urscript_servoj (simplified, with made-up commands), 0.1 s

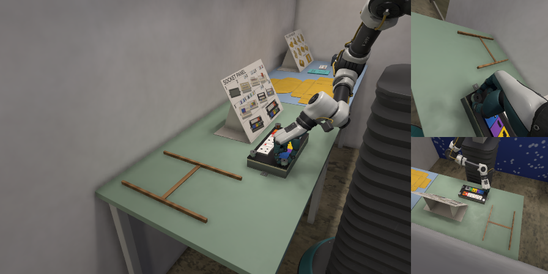R joints -44 18 122 -24 -62 75, 190 -365 64, 1 -1 -100, 62 -78 1, 10, tips 14 28 124, 15 63 125, 7 45 63, -10 42 56, -21 41 51. Torso joints 454. Base. Camera 963 -96 599, -69 -54 -48, -60 80 -4
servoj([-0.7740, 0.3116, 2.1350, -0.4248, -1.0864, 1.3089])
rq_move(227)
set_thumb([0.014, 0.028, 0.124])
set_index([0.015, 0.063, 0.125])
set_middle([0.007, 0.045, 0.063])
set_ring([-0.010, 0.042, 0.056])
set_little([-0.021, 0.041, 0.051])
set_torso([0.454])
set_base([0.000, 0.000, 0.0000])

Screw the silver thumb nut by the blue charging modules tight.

servoj([-0.7474, 0.2770, 2.1302, -0.4458, -1.1349, 1.3351])
rq_move(255)
set_thumb([0.017, 0.042, 0.121])
set_index([0.017, 0.049, 0.121])
set_middle([0.006, 0.045, 0.063])
set_ring([-0.011, 0.042, 0.056])
set_little([-0.021, 0.042, 0.051])
set_base([0.000, 0.000, -0.0002])
